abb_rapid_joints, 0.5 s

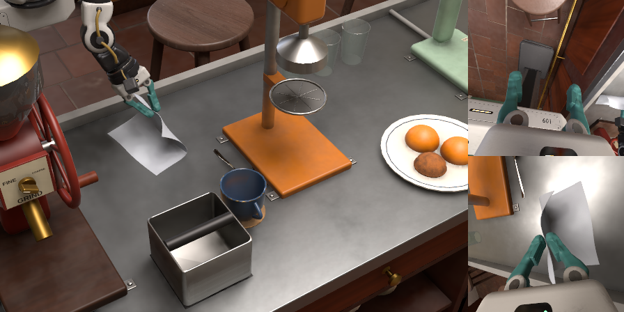R joints 49 35 -31 137 -58 -35 -104, 173 -522 947, 35 -39 -85, -94 -15 -31, 2. L joints -39 12 2 114 0 54 41, 335 -62 1101, 0 0 -100, 0 -100 0, 72. Torso joints 745. Camera -280 -1599 1905, 38 62 -69, 85 -52 0
T_ROB_R: MoveAbsJ [48.6,35.4,-31.2,136.6,-57.6,-34.6,-104.3], vmax, fine, tool0;
T_ROB_R: g_MoveTo 1.7;
T_ROB_L: MoveAbsJ [-39.5,12.2,1.7,114.0,-0.4,53.8,41.4], vmax, fine, tool0;
T_ROB_L: g_MoveTo 72.0;
Set_torso [744.9];

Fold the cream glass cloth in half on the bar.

T_ROB_R: MoveAbsJ [66.6,47.3,-29.1,131.0,-67.9,-61.0,-101.6], vmax, fine, tool0;
T_ROB_R: g_MoveTo 0.0;
T_ROB_L: MoveAbsJ [-39.4,12.2,1.7,114.1,-0.4,53.7,41.3], vmax, fine, tool0;
